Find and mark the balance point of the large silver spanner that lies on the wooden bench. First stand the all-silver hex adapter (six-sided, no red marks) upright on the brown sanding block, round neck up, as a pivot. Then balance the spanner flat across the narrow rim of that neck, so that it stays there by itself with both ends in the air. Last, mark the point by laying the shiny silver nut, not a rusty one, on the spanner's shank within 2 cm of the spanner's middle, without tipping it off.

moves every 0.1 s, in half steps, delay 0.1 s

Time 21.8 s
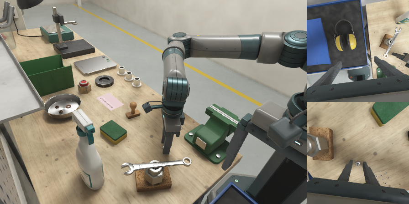C537 R524651373500600500494500600040e537581457 L558591299500600500436500577128e632547264

hold
R503498500500500500460
hold
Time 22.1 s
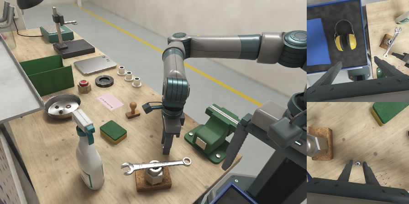C537 R524651373500600500494500600040e537581457 L558591299500600500436500577128e632547264

hold
hold
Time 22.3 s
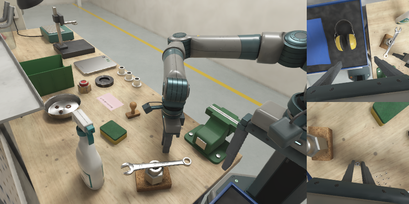C537 R524651373500600500494500600016e537581457 L558591299500600500436500577128e632547264

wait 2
R503488498
R502478499
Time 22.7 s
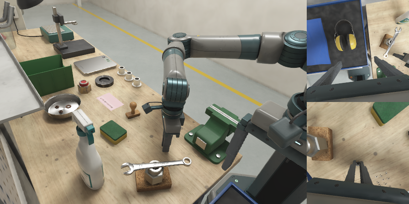C537 R524651373500600500494500600016e537581457 L558591299500600500436500577128e632547264

R497460492
R491444485501502502500
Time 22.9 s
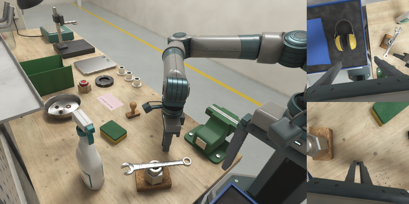C537 R524649372500600500494500600016e537580456 L558591299500600500436500577128e632547264

R477432467e484474459
R464424450500504500500
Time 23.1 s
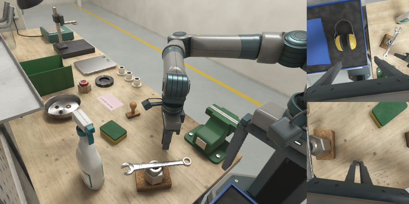C537 R523645371500600500495500600016e536578454 L558591300500600500436500577128e632547264

R453422430500504500500
R452420416500504500500
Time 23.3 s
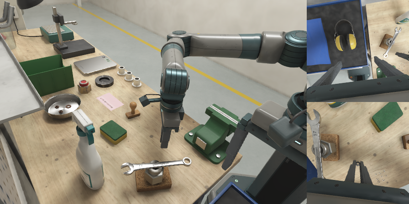C537 R519638367500600500496500600016e534576448 L558591299500600500436500577128e632547264

R462422405501504502500
R474424401500504503500
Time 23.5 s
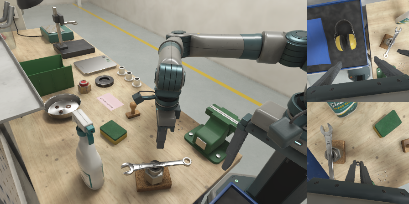C537 R515632359501600500497500600016e532574440 L558591299500600500436500577128e632547264

R488436403500504503500
R497450411
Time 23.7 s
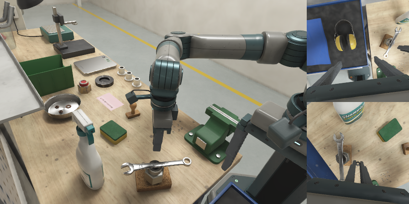C537 R512626351500600500498500600015e531572431 L558591299500600500436500577128e632547264

R505476428
R505498445498502501500
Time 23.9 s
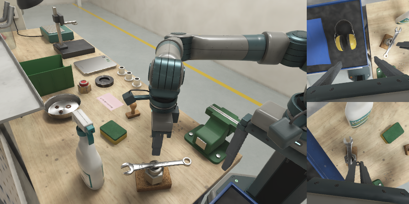C537 R512622344500600500499500600015e530570424 L558591299500600500436500577128e632547264

R505514468
R503518485500502500500
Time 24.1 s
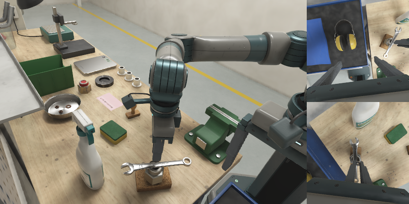C537 R512623339500600500499500600015e530571421 L558591299500600500436500577128e632547264

R504512495
hold
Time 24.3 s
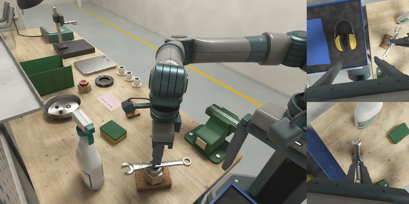C537 R512625338500600500500500600015e530572420 L558591299500600500436500577128e632547264

hold
hold
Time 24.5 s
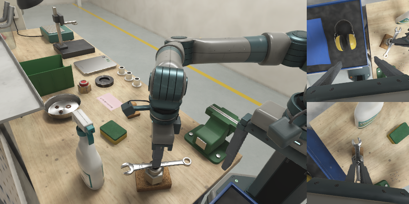C537 R512625338500600500500500600015e530572420 L558591299500600500436500577128e632547264

R503502500
R503506500
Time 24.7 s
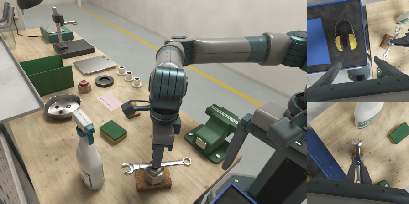C537 R512625338500600500500500600015e530572420 L558591299500600500436500577128e632547264

R503510500
R503512500
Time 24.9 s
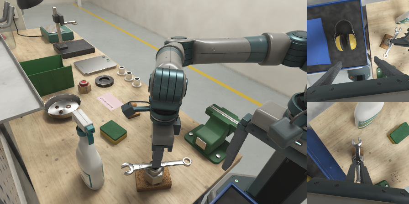C537 R512626338500600500500500600015e531572420 L558591299500600500436500577128e632547264

R503510500
R503508500
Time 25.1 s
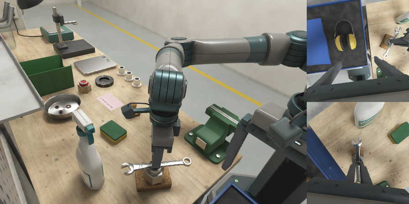C537 R512627338500600500500500600015e531573420 L558591299500600500436500577128e632547264

R504504499
R504502499
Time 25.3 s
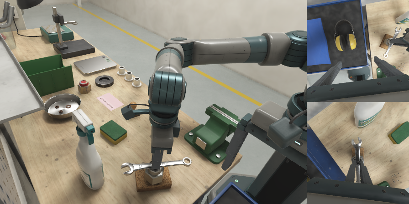C537 R512628338500600500500500600015e531573420 L558591299500600500436500577128e632547264

hold
hold
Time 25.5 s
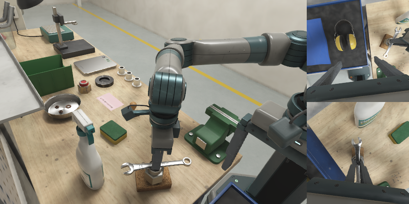C537 R512628338500600500500500600015e531574420 L558591299500600500436500577128e632547264

R503498500
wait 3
R503498500500500500525
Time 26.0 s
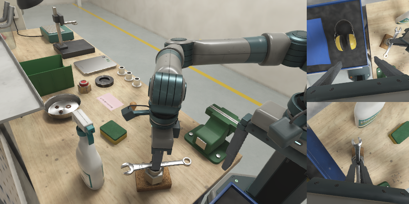C537 R512628338500600500500500600015e531574420 L558591299500600500436500577128e632547264

hold
hold
